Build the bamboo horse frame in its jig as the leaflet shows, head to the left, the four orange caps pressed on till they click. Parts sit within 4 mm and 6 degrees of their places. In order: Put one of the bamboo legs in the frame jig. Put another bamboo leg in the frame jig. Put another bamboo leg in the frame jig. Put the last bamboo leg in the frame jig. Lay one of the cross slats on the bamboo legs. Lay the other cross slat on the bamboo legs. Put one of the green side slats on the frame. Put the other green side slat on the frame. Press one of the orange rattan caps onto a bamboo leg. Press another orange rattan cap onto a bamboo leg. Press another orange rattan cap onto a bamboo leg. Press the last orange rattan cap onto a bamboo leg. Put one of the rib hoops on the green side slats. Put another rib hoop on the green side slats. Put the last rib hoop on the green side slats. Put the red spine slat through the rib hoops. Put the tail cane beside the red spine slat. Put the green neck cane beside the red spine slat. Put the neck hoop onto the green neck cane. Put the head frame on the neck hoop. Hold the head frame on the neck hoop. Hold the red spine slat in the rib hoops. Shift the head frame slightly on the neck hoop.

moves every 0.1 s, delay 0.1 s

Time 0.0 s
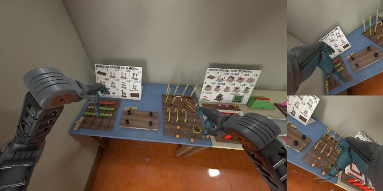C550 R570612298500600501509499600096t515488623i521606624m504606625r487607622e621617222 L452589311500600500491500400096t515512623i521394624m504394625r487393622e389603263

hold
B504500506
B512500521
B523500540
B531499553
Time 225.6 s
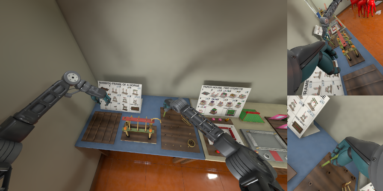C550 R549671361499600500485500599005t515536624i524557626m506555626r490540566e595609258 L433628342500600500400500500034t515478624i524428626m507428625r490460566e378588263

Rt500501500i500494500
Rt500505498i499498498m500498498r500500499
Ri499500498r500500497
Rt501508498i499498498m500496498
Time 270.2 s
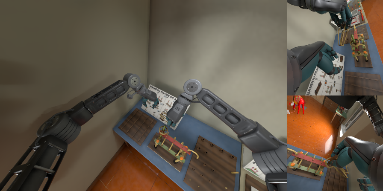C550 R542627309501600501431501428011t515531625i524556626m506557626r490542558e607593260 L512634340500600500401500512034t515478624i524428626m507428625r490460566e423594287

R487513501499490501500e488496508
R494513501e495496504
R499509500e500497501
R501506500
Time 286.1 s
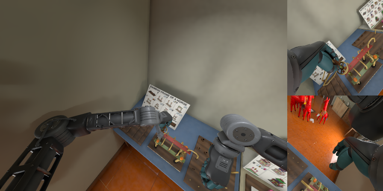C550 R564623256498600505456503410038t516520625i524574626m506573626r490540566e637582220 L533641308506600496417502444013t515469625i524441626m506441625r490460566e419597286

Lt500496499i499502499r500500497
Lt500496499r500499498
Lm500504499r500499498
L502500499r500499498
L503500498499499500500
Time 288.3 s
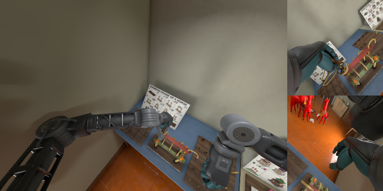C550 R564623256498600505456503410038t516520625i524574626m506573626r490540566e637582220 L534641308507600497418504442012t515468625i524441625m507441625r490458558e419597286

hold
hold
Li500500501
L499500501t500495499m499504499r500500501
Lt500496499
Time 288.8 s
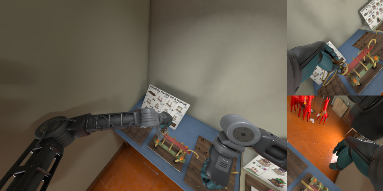C550 R564623256498600505456503410038t516520625i524574626m506573626r490540566e637582220 L533641308508600497418504442012t515468625i524441625m507441625r490458558e419598285

Lt500497499m500503499
Lt500499500m500501500
Lt500501500i500499500m501499500r500500499
Lt500503500i500496500m500497500
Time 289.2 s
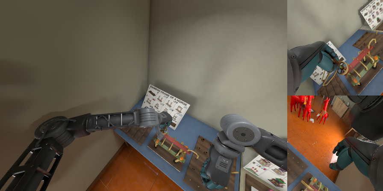C550 R564623256498600505456503410038t516520625i524574626m506573626r490540566e637582220 L533641308508600497418504442013t515469625i524440626m506441626r490458559e419598285

Lt500505500i500494500m500495500
Lt500512499i500487499m500485499r500501503
Lt500509500i500490500m500488500r500501505
Lr500501506
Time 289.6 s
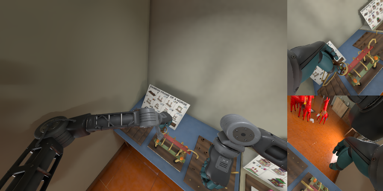C550 R564623256498600505456503410038t516520625i524574626m506573626r490540566e637582220 L533641308508600496418504442025t515474625i524434626m507435626r490458559e419598285

Li500498500m500498500r500501505
hold
hold
hold
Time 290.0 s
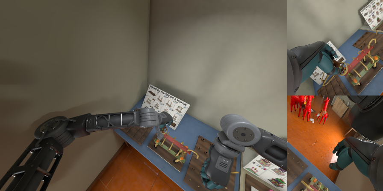C550 R564623256498600505456503410038t516520625i524574626m506573626r490540566e637582220 L533641308508600496418504442038t515480625i524427625m507427625r490460566e419598285

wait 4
R499506507499501500500
R497514514499502500500
R495525525499504500500
R493534532499506501500
R492540539499507501500e487515525
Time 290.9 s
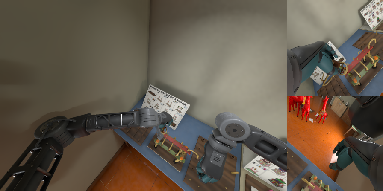C550 R563630263498600503452502412038t516520625i524574626m506573626r490540566e635586226 L533641308508600496418504442038t515480625i524427625m507427625r490460566e419598285

R492542541499507500500
R492542542499507500500
R491541541499507500500 L500499500
R492537537500506500500
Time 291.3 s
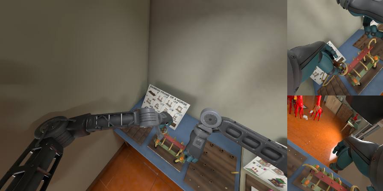C550 R557644277498600501445499416038t516520625i524574626m506573626r490540566e625591236 L529638305508600497419504441038t515480625i524427625m507427625r490460566e415595281

R493531531500505500500
R496522521500504500500
R498513513
R499506507
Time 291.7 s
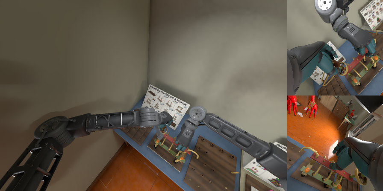C550 R555655287498600499440498420038t516520625i524574626m506573626r490540566e620595241 L529638305508600497419504441038t515480625i524427625m507427625r490460566e415595281

R499503503
hold
R500501500
hold
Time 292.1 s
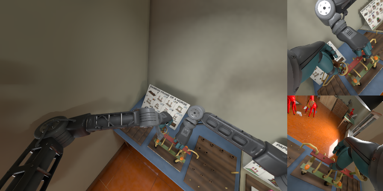C550 R554656289498600500440499420038t516520625i524574626m506573626r490540566e618596242 L529638305508600497419504441038t515480625i524427625m507427625r490460566e415595281

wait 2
R500505500500501500500
R500511500500501499500
R500518500500501499500
R499520500e497504501
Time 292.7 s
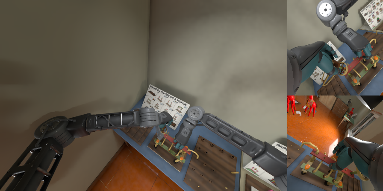C550 R554659289499600500439499421038t516520625i524574626m506573626r490540566e618597242 L529638305508600497419504441038t515480625i524427625m507427625r490460566e415595281

R499518499
R500513500
hold
R500502500
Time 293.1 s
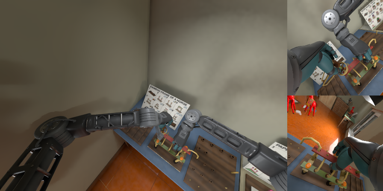C550 R558668292499600500437499422038t516520625i524574626m506573626r490540566e620602244 L533641308508600497418504442038t515480625i524427625m507427625r490460566e419598285

hold
Rt499506500i500494500m500494500
hold
Rt500506500i500493500m500494500
Rt500505500i500493500m501494500
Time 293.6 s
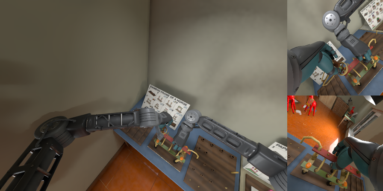C550 R558669292499600500437500422028t515525625i524569626m506568626r490540566e620602244 L533641308508600496418504442038t515480625i524427625m507427625r490460566e419598285

Rt500505500i500493500m501494500
Rt500505500i500493500m500494500
Rt500502499i500497499m500498499
Rt501507498i499497498m499497498r500500499
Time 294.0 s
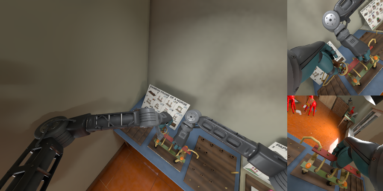C550 R558669292499600500437500422021t515527625i524563626m506563626r490540566e620602244 L533641308508600496418504442038t515480625i524427625m507427625r490460566e419598285

Rt501509497i499497498r500500497
Rt501510498i499496499m500497499
Rt501508498r500500497
Ri500495499m500496499r500500497
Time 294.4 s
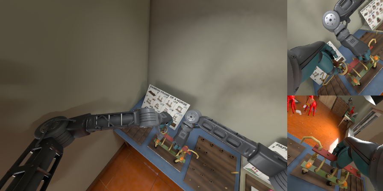C550 R558669292499600500437500422020t515528624i524563625m506564625r490540563e620602244 L533641308508600496418504442038t515480625i524427625m507427625r490460566e419598285

hold
hold
R500499500r500501498
hold
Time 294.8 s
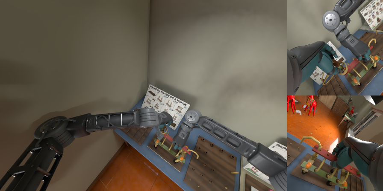C550 R558669292499600500437500422020t515528624i524563626m506563626r490540560e620602244 L533641308508600496418504442038t515480625i524427625m507427625r490460566e419598285

R500498500
R501499499501500500500
hold
R501500499501499499500
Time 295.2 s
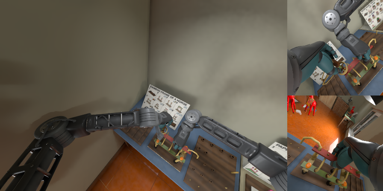C550 R558668292499600501437500422020t515528624i524563626m506563626r490541559e620602244 L533641308508600496418504442038t515480625i524427625m507427625r490460566e419598285

R500500499
R499501500r500501499
hold
R500501500
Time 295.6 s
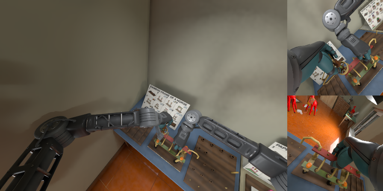C550 R558669292500600501438501421020t515528624i524563626m506563626r490542558e621601244 L533641308508600496418504442038t515480625i524427625m507427625r490460566e419598285

hold
hold
hold
R500501500t500507499
Rt500506499i499496499m500497499r500500501
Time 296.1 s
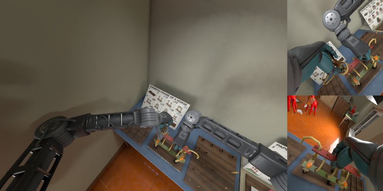C550 R558669292500600501438501421020t515528624i524563626m506563626r490542558e620602244 L533641308508600496418504442038t515480625i524427625m507427625r490460566e419598285

Rt500505499r500499502
Rt500504499i499498499m500499499
Rt500501500i500499500m500499500r500500499
Rt500499500i500501500m500501500
Rt500497500i501503500m500503500
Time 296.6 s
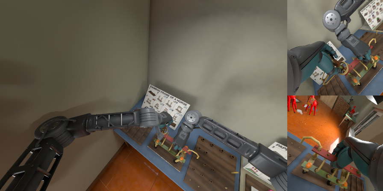C550 R558669291500600501438501421022t515526625i524563626m506564626r490542558e620602244 L533641308508600496418504442038t515480625i524427625m507427625r490460566e419598285

Rt500495500i500505500m500505500
Rt500494500i500509500m500508500r500499504
Rt500497500i500506500m500506500r500499505
Rm500503500r500499506
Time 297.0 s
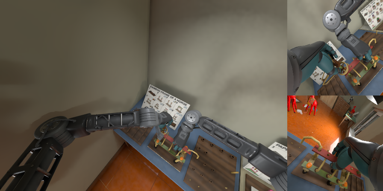C550 R558669291500600501438501421033t515522625i524570626m506570626r490541560e620602244 L533641308508600496418504442038t515480625i524427625m507427625r490460566e419598285

Rt500501500r500499504
Rr500500503
Rr500500502
hold
hold
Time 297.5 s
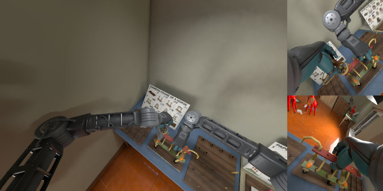C550 R558669291500600501438501421034t515522625i524571626m506571626r490540566e620602244 L533641308508600496418504442038t515480625i524427625m507427625r490460566e419598285

hold
R500492500
R500482500 Lt500493500i500505500m500505500
R502469498
R505460494 Li500505500m500505500
R512457485e518480485 Lt500495500i500505500m500506500
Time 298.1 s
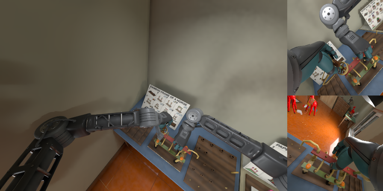C550 R559661291500600502438501421034t515522625i524571626m506571626r490540566e623598242 L533641308508600497418504442029t515475625i524431625m507431625r490460566e419598285

R519458476e523478476 Lt500495500i500505500m500505500
R524461469e525480468 Lt500495500i500505500m500506500
R524462467e523480466 Lt500495500i500505500m500506500
R524464468 L500501500t500495500i500505500m500506500
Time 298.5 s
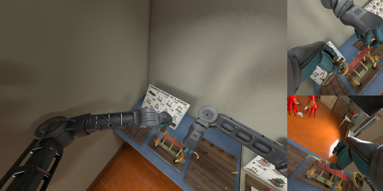C550 R565645282500600502438502421034t515522625i524571626m506571626r490540566e630591234 L533641308508600496418504442019t515470625i524436625m507436626r490460566e419597285

R523465469 Lt500495500i500505500m500506500
R520470474 Lt500498499i500501499m500501499
R515477479 Lt500493498i499502499m499503498r500500499
R509485487 Lt500491497i499502499r500500497
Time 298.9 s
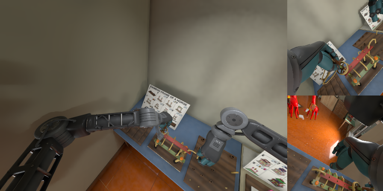C550 R573631270500600502438502421034t515522625i524571626m506571626r490540566e637584220 L533641308508600496418504442013t515468625i524440626m507441626r490460566e419598285

R506491492 Li499503499m500504498
R503495497 Lt501493498i499504499r500500497
R502498498 Lr500500497
hold
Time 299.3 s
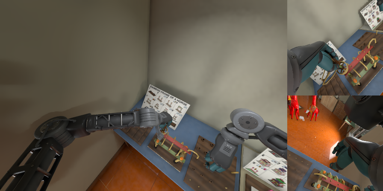C550 R576627266500600502438501421034t515522625i524571626m506571626r490540566e639582216 L533641308508600496418504442012t515466624i524439625m506440625r490460563e419598285

Lt500493498r500499497
hold
hold
L499500500501498499500r499499499
L499499499501496499500
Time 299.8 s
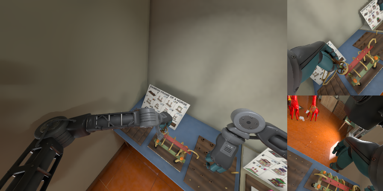C550 R576627265500600502438501421034t515522625i524571626m506571626r490540566e639582215 L533641308508600496418504442012t515467624i524439625m507440625r490459559e419598285

L499500499501496499500
hold
L499500500501499500500
L499500500501499500500
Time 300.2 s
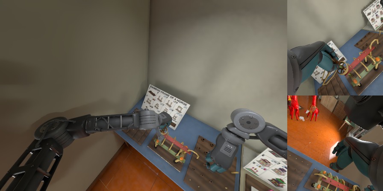C550 R576627265500600501438501421034t515522625i524571626m506571626r490540566e639582216 L533641308509600498421506439012t515467624i524439625m507440625r489458558e418598285

hold
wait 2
Lt500495498i500503499m499503499
Lt500497499i500502499m500502499
L500499500t500499500i500501500m500501500
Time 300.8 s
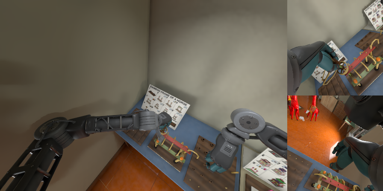C550 R576627265500600501438501421034t515522625i524571626m506571626r490540566e639582216 L533641308509600499422507438012t515467624i524440625m506440625r489458558e418598285

Lt500501500i500499500m501499500
Lt500503500i500496500m500497500
Lt500505500i500494500m500494500
Lt500513500i500487500m500486500r500501503
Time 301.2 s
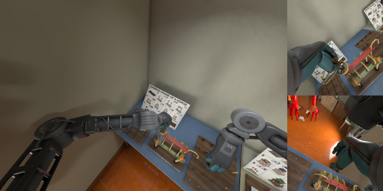C550 R576627265500600501438501421034t515522625i524571626m506571626r490540566e639582216 L533641308509600499422507438016t515469624i524437625m507438625r489458558e418598285

Lt500510500i500490500m500489500r500501505
Li500494500r500501505
Lr501501505
hold
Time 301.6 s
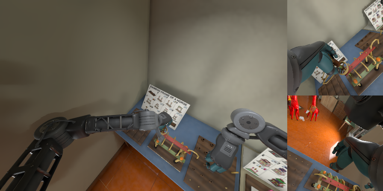C550 R576627265500600501438501421034t515522625i524571626m506571626r490540566e639582216 L533641308509600499422507438038t515480624i524427625m507427625r489459563e418598285

hold
Lr500500501
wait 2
L500492500
L500482500e499489503
L500467501e501481505
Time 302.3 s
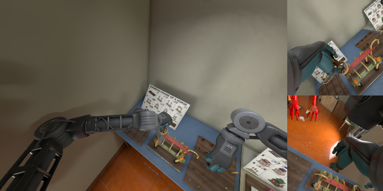C550 R576627265500600501438501421034t515522625i524571626m506571626r490540566e639582216 L533640308509600499422506438039t515480624i524427625m507426625r490460566e418598285

L499458501e499479505
L492453506e495476504
R500500500 L484456511
L481464514
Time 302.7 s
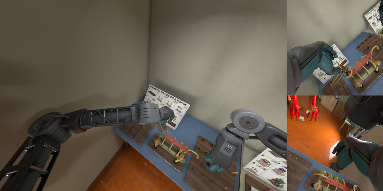C550 R577627265500600501438501421034t515522625i524571626m506571626r490540566e639582216 L531623309509600499422507438039t515480624i524427625m507426625r490460566e416588287

L485474511
L490485507
L494491504
L497497502
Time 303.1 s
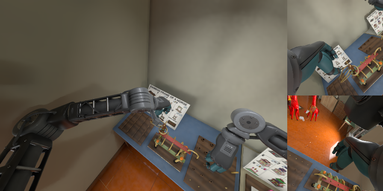C550 R576627266500600502438501421034t515522625i524571626m506571626r490540566e639582216 L525613313509600499421507438039t515480624i524427625m507426625r490460566e413584287

L499499502
hold
hold
hold
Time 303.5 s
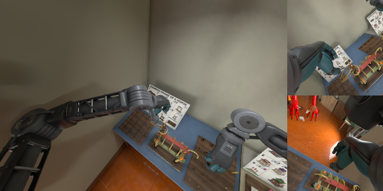C550 R576627266500600501438501421034t515522625i524571626m506571626r490540566e639582216 L525612314509600499422506438039t515480624i524427625m507426625r490460566e413584287

hold
hold
hold
hold
